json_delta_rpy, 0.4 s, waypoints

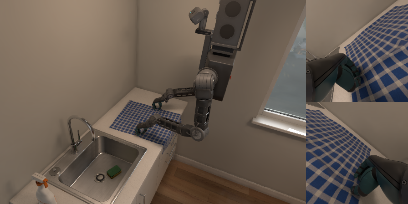R 465 -141 926, 1 -1 -100, 100 7 1, 25, tips 15 25 125, 21 65 126, 4 65 126, -12 66 122. L 441 236 923, 2 4 -100, -100 -7 -3, 2, tips 17 -43 119, 21 -59 123, 4 -63 124, -13 -64 121. Base. Camera -75 1363 2060, 30 -78 -55, -91 -40 6

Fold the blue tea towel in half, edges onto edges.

{"right": {"position": {"x": -2.1, "y": -0.6, "z": -3.0}, "rotation": {"roll": -0.1, "pitch": 0.3, "yaw": 0.0}, "grip": 0.08, "thumb": {"thumb_x": 0.1, "thumb_y": 8.2, "thumb_z": -0.4}, "index": {"index_x": 0.0, "index_y": -11.8, "index_z": -0.6}, "middle": {"middle_x": 0.0, "middle_y": -9.7, "middle_z": -0.4}, "ring": {"ring_x": 0.0, "ring_y": -8.1, "ring_z": 0.0}}, "left": {"position": {"x": -1.5, "y": 0.2, "z": -3.4}, "rotation": {"roll": 0.1, "pitch": 0.2, "yaw": 0.0}, "grip": 0.00, "thumb": {"thumb_x": 0.0, "thumb_y": -6.5, "thumb_z": -1.2}, "index": {"index_x": -0.9, "index_y": 6.6, "index_z": -1.3}, "middle": {"middle_x": 0.0, "middle_y": 5.1, "middle_z": -0.6}, "ring": {"ring_x": 0.0, "ring_y": 5.4, "ring_z": 0.0}}, "base": {"forward": -0.1, "left": 0.0, "turn_left": 0.0}}
